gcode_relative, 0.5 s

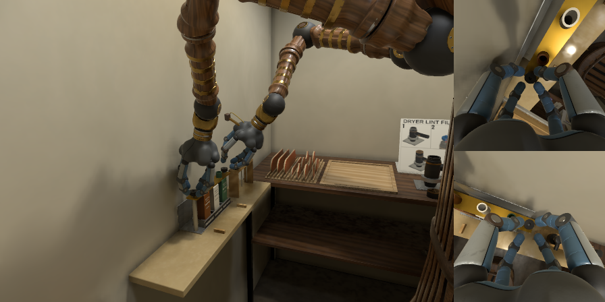R 690 -123 188, 63 6 -78, -28 -91 -30, 38, tips 0 -29 179, 30 0 179, 0 29 179, -29 0 179. L 711 129 161, 24 0 -97, -27 -96 -7, 34, tips 0 27 179, 27 0 179, 0 -26 179, -27 0 179. Base. Camera 201 961 552, 40 -88 -27, -91 -41 -4

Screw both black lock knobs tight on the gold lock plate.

T1 G91 G1 X-7.0 Y0.6 Z-4.0 A-20.7 B10.2 C30.1 S33.2
T1 M100 (index) -0.8 0.0 -0.1
T1 M100 (middle) 0.0 -0.7 0.1
T1 M100 (ring) 0.4 0.0 0.1
T2 G91 G1 X0.1 Y0.1 Z-0.1 A0.0 B0.0 C0.0 S33.4
